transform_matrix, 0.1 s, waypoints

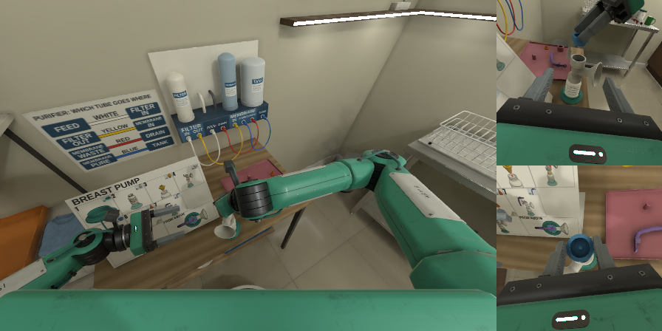R 429 79 1019, 48 43 -77, 66 -75 0, 43. L 358 221 999, 42 -88 -20, -90 -43 0, 80. Base. Camera 133 2 1496, 68 0 -73, 0 -100 0
right matrix: 0.577 0.659 0.482 0.429 0.503 -0.752 0.426 0.079 0.644 -0.003 -0.765 1.019; gripper: 0.043
left matrix: 0.090 -0.903 0.420 0.358 -0.184 -0.429 -0.884 0.221 0.979 0.002 -0.204 0.999; gripper: 0.080
base: 0.000 0.000 0.000

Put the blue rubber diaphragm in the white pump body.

right matrix: 0.577 0.660 0.481 0.422 0.504 -0.751 0.426 0.080 0.642 -0.003 -0.767 1.009; gripper: 0.033
left matrix: 0.088 -0.902 0.422 0.359 -0.184 -0.431 -0.883 0.220 0.979 0.000 -0.204 0.999
